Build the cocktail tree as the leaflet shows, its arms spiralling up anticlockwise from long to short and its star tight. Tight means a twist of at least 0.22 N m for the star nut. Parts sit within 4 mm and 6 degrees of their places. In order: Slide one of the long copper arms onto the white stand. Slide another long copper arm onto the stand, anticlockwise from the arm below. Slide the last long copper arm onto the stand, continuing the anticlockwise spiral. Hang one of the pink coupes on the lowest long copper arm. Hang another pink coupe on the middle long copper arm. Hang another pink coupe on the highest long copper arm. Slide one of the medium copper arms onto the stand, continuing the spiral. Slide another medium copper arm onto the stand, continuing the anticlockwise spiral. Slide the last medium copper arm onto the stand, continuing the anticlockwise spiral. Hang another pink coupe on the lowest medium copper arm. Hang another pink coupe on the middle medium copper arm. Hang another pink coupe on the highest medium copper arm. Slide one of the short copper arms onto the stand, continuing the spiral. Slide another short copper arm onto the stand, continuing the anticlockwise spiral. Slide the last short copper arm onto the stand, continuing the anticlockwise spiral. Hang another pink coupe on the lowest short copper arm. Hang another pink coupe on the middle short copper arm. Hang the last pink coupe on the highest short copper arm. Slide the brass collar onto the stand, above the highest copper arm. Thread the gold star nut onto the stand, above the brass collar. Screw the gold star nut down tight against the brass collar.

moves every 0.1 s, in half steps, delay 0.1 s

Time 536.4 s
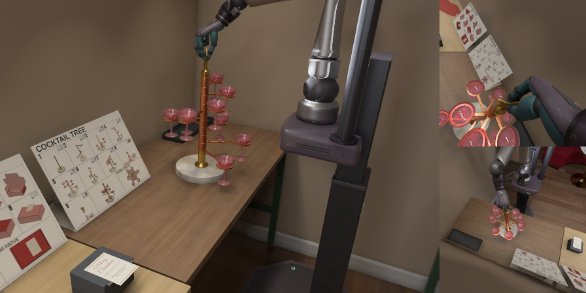C524 R493572614500600499401499484000t514539624i524550625m506553625r490542556l478541551e595500581

R501496502500532498500m498484491r500501499l500501500
R503496503500538498500
R503498503500542500500
R503498503500544500500
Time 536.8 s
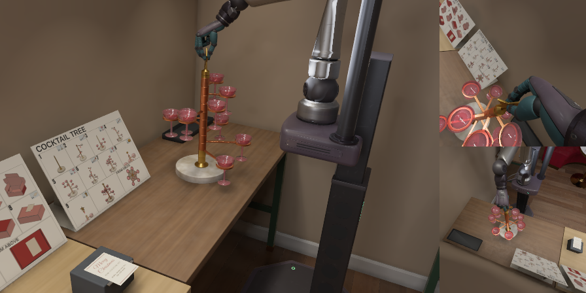C524 R493572615500600499400500504000t515539624i524550625m508553625r490543556l478542551e595499574

R504498501500544500500
R504498501500544500500
R504498501502544500500
R504498501500544500500
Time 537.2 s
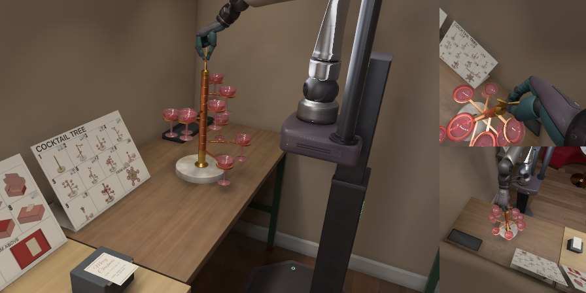C524 R493572615500600499404500527000t515539624i524550625m509553625r490543556l478542551e595499569

R504496501500544500500
R506496501500544500500
R506496501500542500500e496502484
R506496501500534500500e495502488
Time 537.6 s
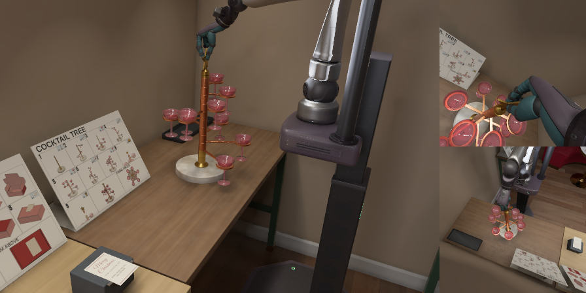C524 R493572615500600499415500553000t515539624i524550625m509553625r490543556l478542551e595499565

R506496501500526500500e495500495
R506496501500516500500e496500499
Rt507532484i496486494m496483490e498500501
hold
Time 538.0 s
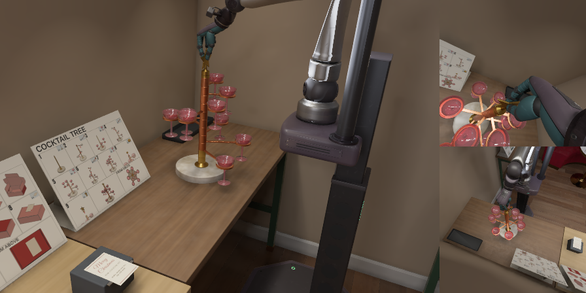C524 R493572615499600500424500565000t515539624i524551625m509553625r490543556l478542551e595499564

hold
hold
R506498501500506498500
R506498501500512498500
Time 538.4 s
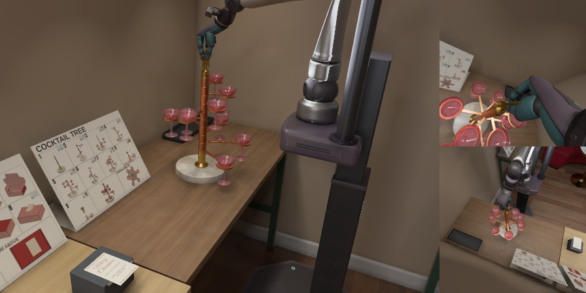C524 R493572615499600500424500565000t515539624i524551626m507553625r490543556l478542551e595499564

R506498501499522498500
R506498501498530500500
R506498501498538500500
R506498501500542500500
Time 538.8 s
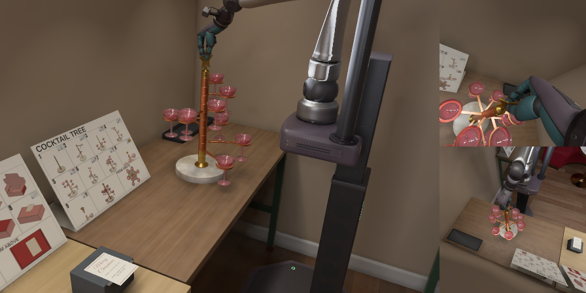C524 R493572615500600499432500573000t515539624i524551626m507553625r490543556l478542551e595499566

R508498502500544500500
R506498501500544500500
R506498501500546498500
R506498501500546498500
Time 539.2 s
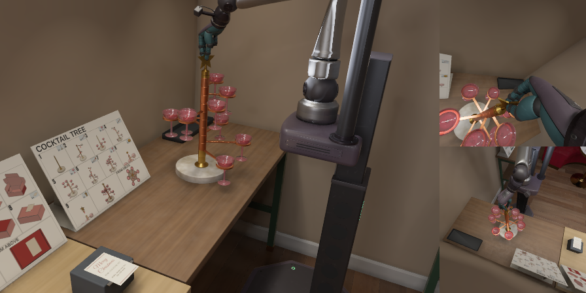C524 R493572615499600499452500587000t515539624i524551626m507553625r490543556l478542551e595499578

R508498502500546498500
R508498502500544498500
R508498502499544498500
R508498502498544500500
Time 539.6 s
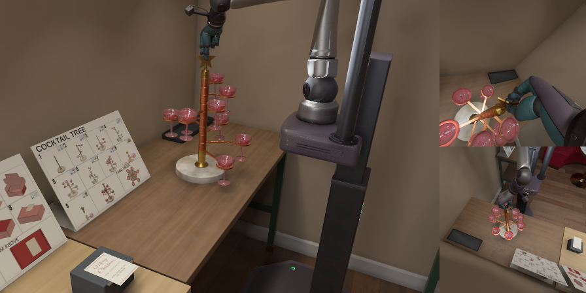C524 R493572615500600500476500597000t516539624i524551626m507553625r490543556l478542551e590501588

R508498502498544500500
R508496500500544498500
R508498500499542498500
R508498500499540498500e457516530
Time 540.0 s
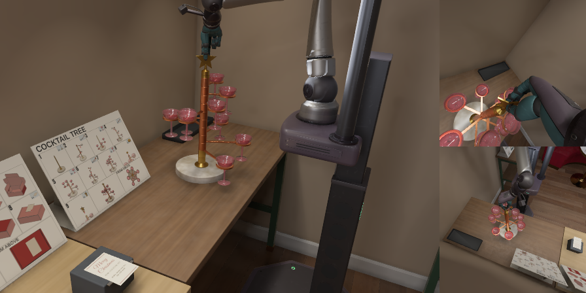C524 R493572615499600500502500600000t516539624i524551626m507553625r490543556l478542551e583503593

R508498500499534498500e466514526
R508498500500526498500
hold
hold
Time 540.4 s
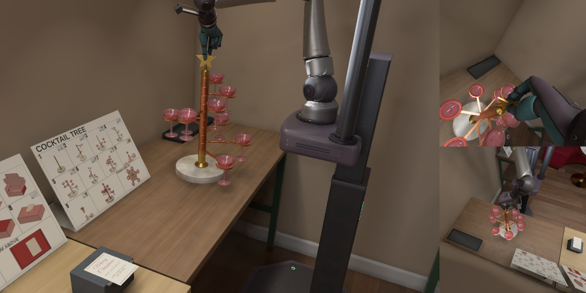C524 R493572615500600500523500597000t516539624i524551626m507553625r490543556l478542551e577505597

R506498500498502500500
hold
hold
Rt504524489i496489495m498488493
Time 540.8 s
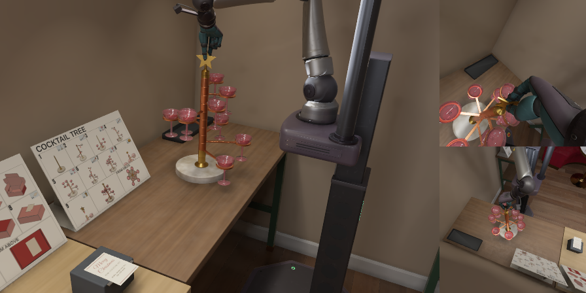C524 R493572615500600500525500597000t516539624i524551626m507553625r490543556l478542551e576505597

Rt501509497i499496499m499496498
Rt500499500i500501500m501501500
Rt500497500i501503500m503504500
R506498500t500496500i501507501m501505500
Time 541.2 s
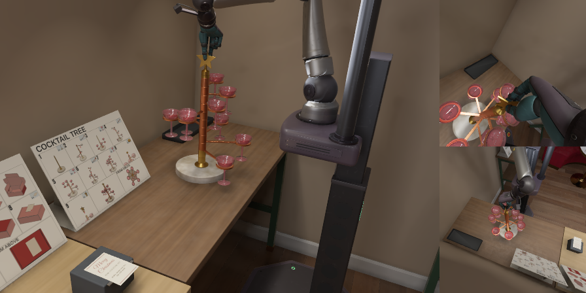C524 R494572615500600500525500597002t516537625i524554626m506554625r490543556l478542551e576505597

Rt499484500i500518499m500517500r500498504l501498502
Rt499473499i500530499m500526500r500499504l500499503
Rt499466500i499531499m500529501r500498507l501498506
Rt500466499i499532500m500532502l500499504
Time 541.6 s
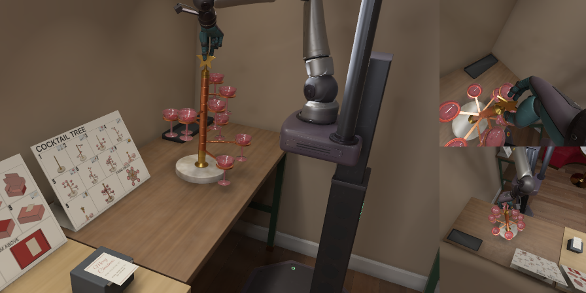C524 R494572615500600500525500597054t515512625i525582626m507580625r490541560l478540554e576505597

Ri499521499m500527500r500500504
Rt500487498r500500502l500500502
Ri500505498r500500502
Rr500500502
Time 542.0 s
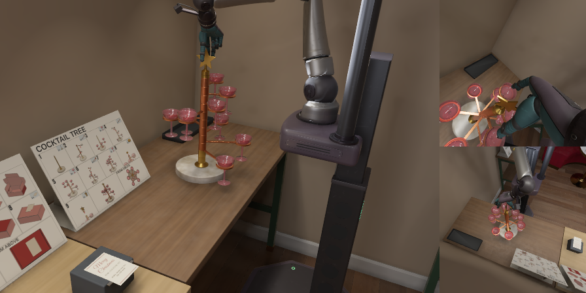C524 R494572615500600499525501597096t515489623i523600626m507605626r490541564l478539558e576505597

Rl501500501
Rr500500501
R502498500500498500500l500500501
R502498500500494500500
R502498500500488500500
R502500500500480500500
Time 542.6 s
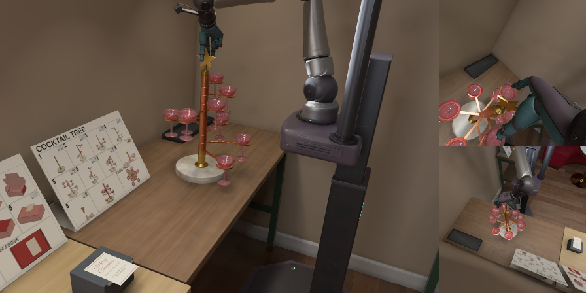C524 R494572615500600499523501597096t515488623i524602626m507606625r490540566l478539559e577505597

R504500501500474500500
R504500501500468500500
R502498499500460502500
R502498499500456502500e544488474
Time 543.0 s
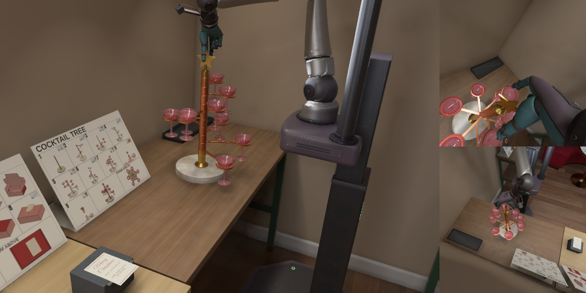C524 R494572615500600499510501599096t515488623i524602626m507606625r490540566l478539559e580504595

R502498500500452502500
R502500500500452500500
R502498500500452500500
R500498498500452500500
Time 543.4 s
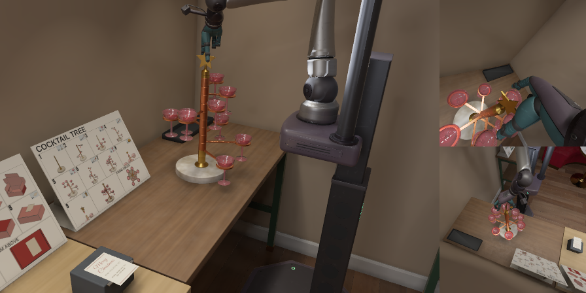C524 R493572615500600499483501599096t515488623i524602626m507606625r490540566l478539559e588502590

R502498499500452502500
R502500499500452502500e532490438
R502500500500452502500e522492423
R502500500500452500500
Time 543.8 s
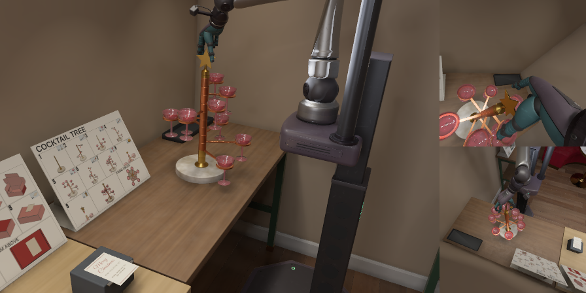C524 R493572615500600499453501588096t515488623i524602626m507606625r490540566l478539559e595499578

R500498500502452500500
R500498500501452502500
R500496502501452502500
R501496502500450502500
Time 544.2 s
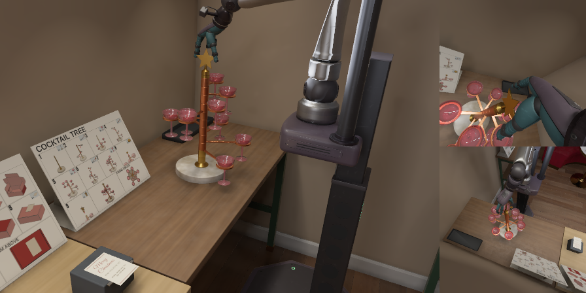C524 R493572615501600499430501572096t515488623i524602626m507606625r490540566l478539559e595499565

R501498502500450502500
R501498502500450502500
R502498500500452502500
R502498500500452500500
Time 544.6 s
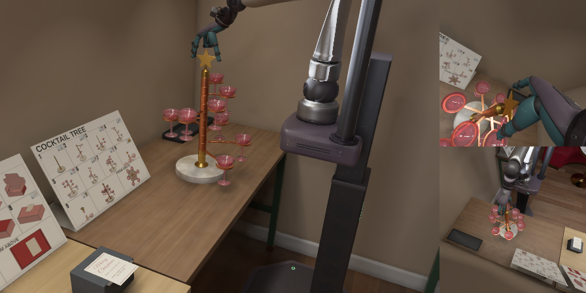C524 R493572615500600499413501549096t515488623i524602626m507606625r490540566l478539559e595499566

R504500499500452500500
R504500501500450500500
R502500500500450502500
R502500500500450502500
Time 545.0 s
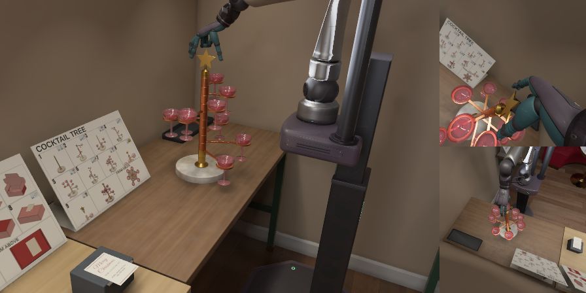C524 R493572615500600499403501526096t515488623i524602626m507606625r490540566l478539559e595499569

R502500500500452502500
R502500500500452500500
R504500499500452500500
R502500499500450500500
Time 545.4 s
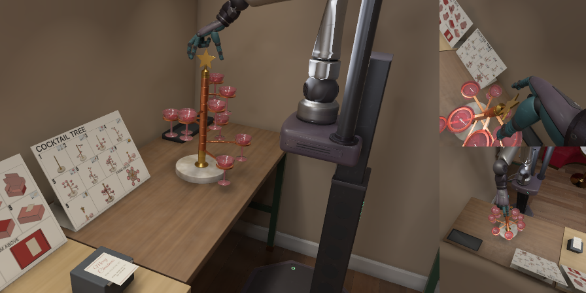C524 R493572615500600499400500497096t515488623i524602626m507606625r490540566l478539559e594499576

R504500499500452500500
R502498500500452502500e498512572
R502498500500452502500
R502498500500452500500
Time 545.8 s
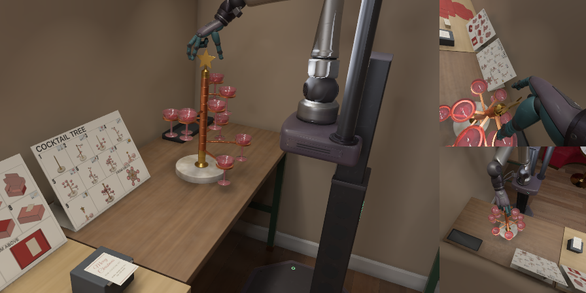C524 R493572614500600500405500469096t515488623i524602626m507606625r490540566l478539559e594501586

R504500499500452500500
R505500497500452500500t500504501i500501500m500496500
R504500499500452500500t500508502m500498500r500500499
R502498499500452500500t500509501i500498500m500496500r500499500
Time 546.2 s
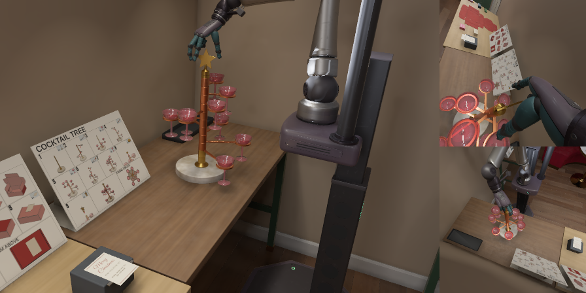C524 R493572614500600500418500443096t515488623i524602626m507606625r490540566l478539559e593504598

R502498499500452500500i500497500m500495500
R502498499498450500500t500510500i500492500m500489500r500500501
R504498499498452500500t500505500i500490500m500488500
R504498499500452500500t499510500i500490500m500488500
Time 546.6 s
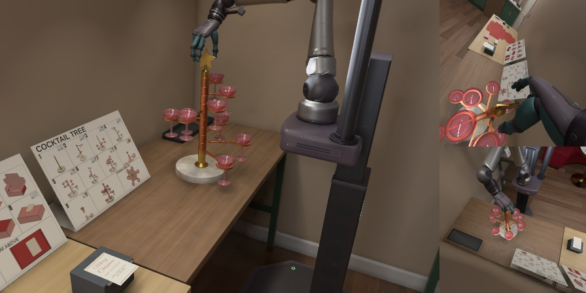C524 R493572614500600499440500420080t516501625i523595626m507596625r490540566l478539559e588509611

R504498499500452500500t499511500i500490500m500488500
R503500497500454500500t500510500i500490500m500488500
R502500499500460500500t500511500i500490500m500488500
R504500499500466500500t500510500i500489500m500488500
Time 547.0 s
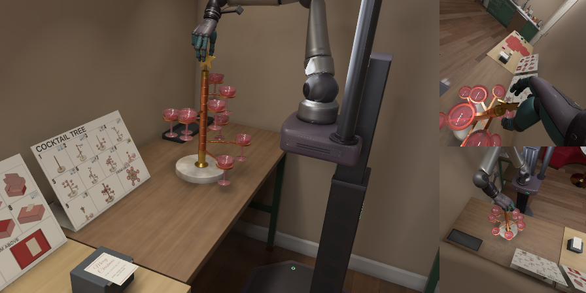C524 R494572614500600499465500406055t515512625i523582626m507581625r490540566l478539559e583514618

R504498499500474500500t500509500i500489500m500495500
R502498499500482500500t500502500i500494500m500495500
Rt500503500i500496500
Rt500501500i500497500m500499500
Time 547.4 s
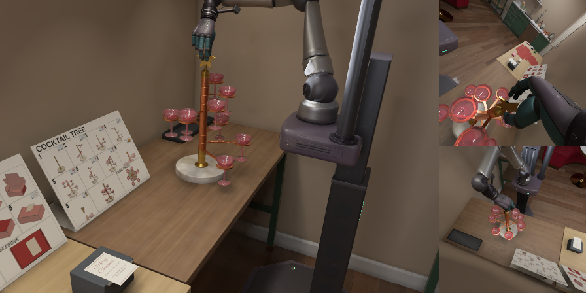C524 R494572614500600499479499402036t515520625i523571626m507572625r490540566l478539559e581516620

Rt501508499i500495499m500496499r500500498l501500499
Rt500503499i500498499m500498499r500500499l501500500
Rt500501500i500501500m500499500
Rr500500501
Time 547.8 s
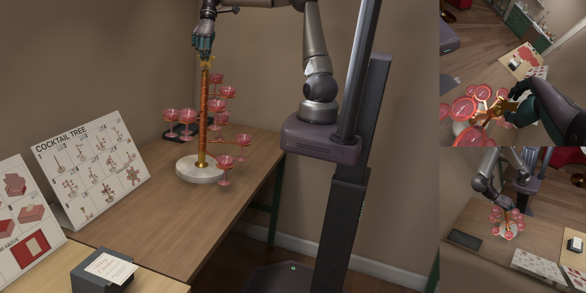C524 R494572614500600500480500402028t515525624i523568625m507569625r490540565l479539559e581516620

Rt500503500i500496500m500496500
Rm500495500
Rt500505500i500494500
Rt500504500i500495500m500496500
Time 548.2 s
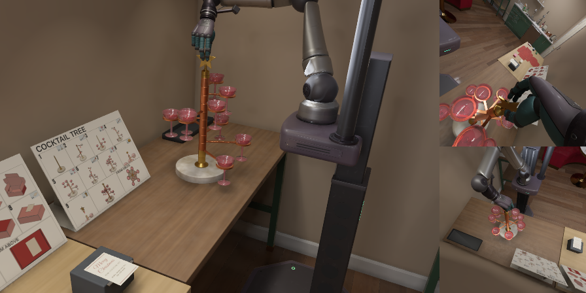C524 R494572614500600500479500402023t515527624i523565625m507565625r490540566l479539559e581516620

Ri500495500m500495500
Rt500504500i500495500
Ri500495500m500495500
Rt500504500i500495500m500495500
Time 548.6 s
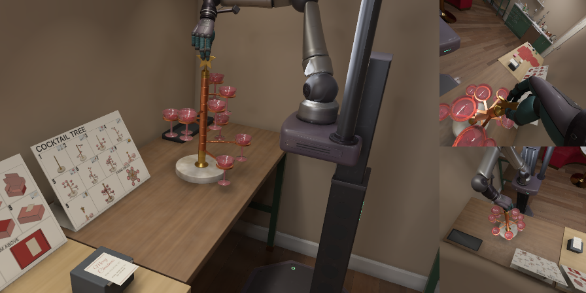C524 R494572614500600500479500402012t515532624i524558626m507560625r490540566l479539559e581516620

Rt500504500i500495500m500495500
Rt500504500i500495500m500495500
Rt500504500i500495500m500495500
Rt500504500m500496500
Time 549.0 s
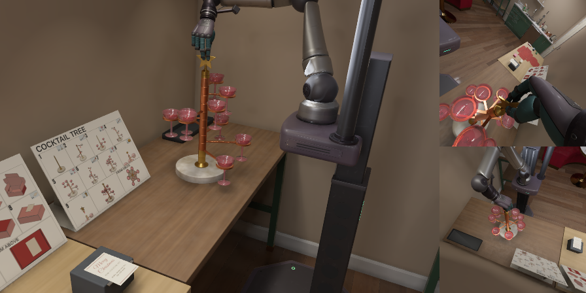C524 R494572614500600500479500402003t515536624i524553626m507553625r490540566l479539559e581516620

Rt500506498i499496498m499498499r500500499
Rt502518493i497491496m499494496r500500497l500500498
Rt503529486i496486492m499489492
Rt504530485i496484492m499488492r500500497l500500497
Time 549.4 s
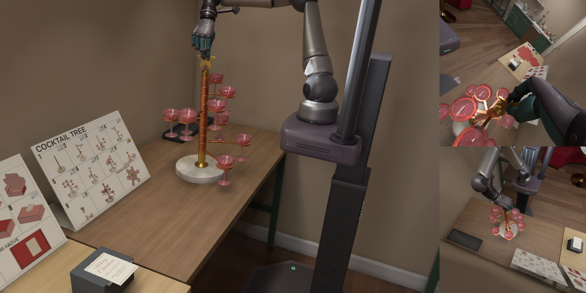C524 R494572614500600500479500402000t516538624i523552626m506552624r490540565l479539558e581516620

Ri496483492m498487493r500500497
Rt503529486r500500497l501500498
R502498499500502500500r500500497l501501498
R502498499500508500500r500500497l500501498
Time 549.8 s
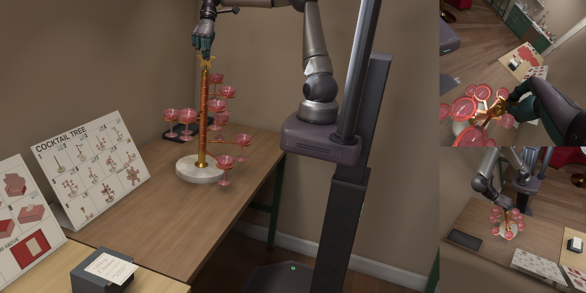C524 R494572614500600499479499402000t516538624i523551625m509551624r490540561l479540555e581516620

R502498499500516500500
R502498499500526500500r500501497l500500498
R502498499500534500500
R502498499500540500500i497485493m496487492l500501498
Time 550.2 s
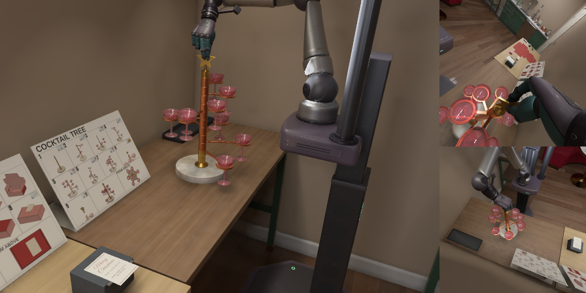C524 R494572614500600499467499406000t515538624i523551625m509551624r490541558l479540553e583514618

R502498499500542500500
R500498498500544500500r500501499l500501499
R500498500500544500500i500484493
R502498500502544500500
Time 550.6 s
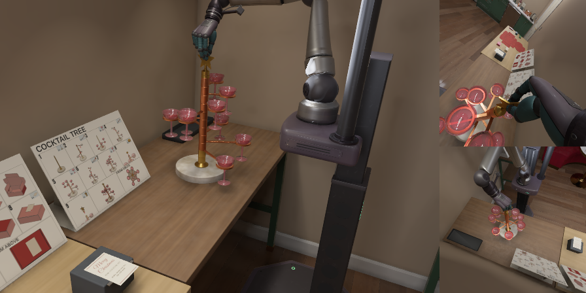C524 R493572614500600499444499417000t515538624i519551625m508551624r490542556l478542551e588509611

R502498500502542500500r499502499
R502498499500542500500
R502498499500542500500
R502498499500542500500i498486494m497485492
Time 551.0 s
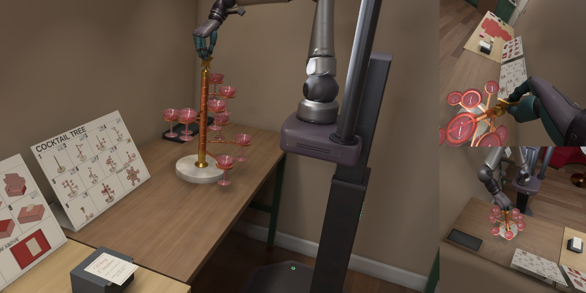C524 R493572614500600499428500431000t515538624i522550625m508552624r490543556l478542551e591506605

R504498499500536500500
R504498499500528500500
R502498500500520500500i495489495
Rt506530485i494491495m499485491
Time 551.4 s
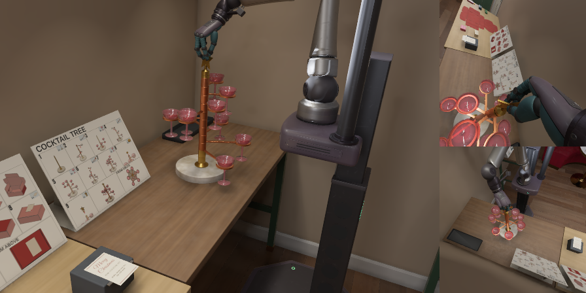C524 R493572614500600499415500447000t513538624i527548625m505553625r490543556l478542551e593503597

hold
Ri495489495
Rt506530486i496487494m497484491
hold
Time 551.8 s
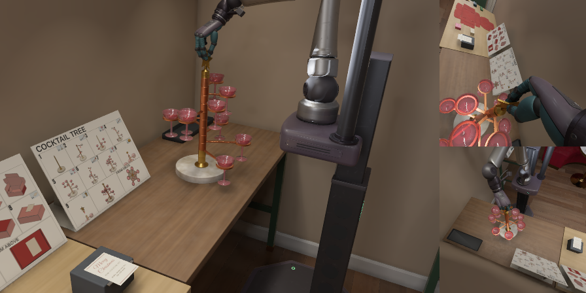C524 R493572614500600499414500450000t514538624i525550625m509552625r490543556l478542551e593503595

hold
R504498501502506500500t507530485i494489495m499485491
R503498503500514500500
R503498503500524500500
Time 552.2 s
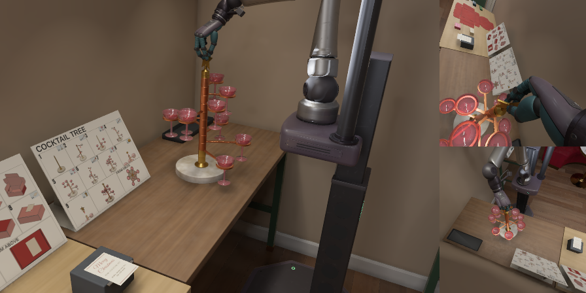C524 R493572614500600499412500452000t514538624i526549625m507553625r490543556l478542551e593502594

R503498503500534500500
R502498500500542500500i494487494m498484491
R502498500500546500500
R501498502500548500500
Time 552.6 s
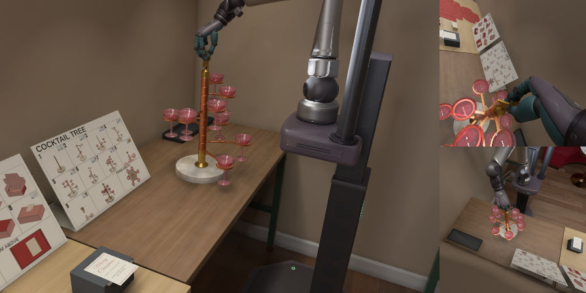C524 R493572614500600499405500469000t515538624i527549625m506553625r490543556l478542551e594501588

R503498503502548500500
R503498503502548500500
R504498501500546500500
R504498501500544500500t508530485i492487494
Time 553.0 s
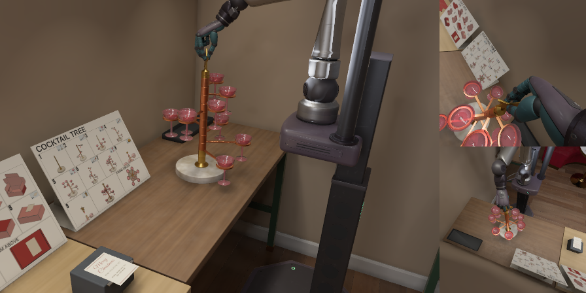C524 R493572614500600499400500497000t515538624i527549625m505553625r490543556l478542551e594499577

R504498501500542500500
R504498501500536500500
R504498501500528500500i494485492
hold
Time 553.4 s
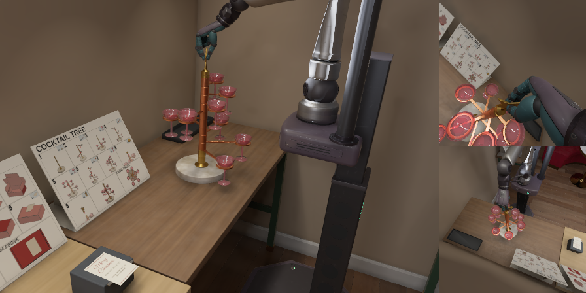C524 R493572614500600499402500521000t515538624i525550625m505553625r490543556l478542551e595499570

hold
hold
hold
R506498501500506498500
R506498501500514498500
